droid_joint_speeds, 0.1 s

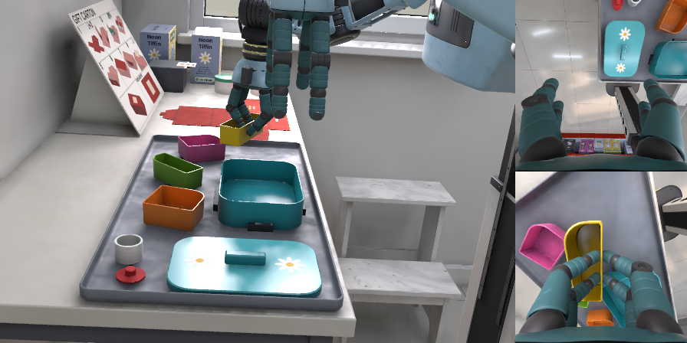R joints 41 50 -54 121 60 -100 -96, 400 -191 95, 3 -1 -100, -90 44 -4, 0, tips 19 -6 130, 19 7 131, -19 7 131, -19 -7 130. L joints 64 70 -44 124 -85 113 -39, 378 287 280, 0 0 -100, 0 -100 0, 112, tips 19 66 131, 19 -66 131, -19 -66 131, -19 66 131. Torso joints 782. Base. Camera 447 908 422, -6 -93 -36, -100 4 6

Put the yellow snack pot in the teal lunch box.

[-0.01, -0.05, 0.02, 0.03, -0.01, -0.07, 0.30, 1.00, 0.000, 0.000, 0.000, 0.000, 0.000, 0.000, 0.000, 0.000, 0.000, 0.000, 0.000, 0.000, 0.00, 0.00, 0.00, 0.00, 0.00, 0.00, 0.00, 0.00, 0.000, 0.000, 0.000, 0.000, 0.000, 0.000, 0.000, 0.000, 0.000, 0.000, 0.000, 0.000, 0.000, 0.000, 0.000, 0.00]
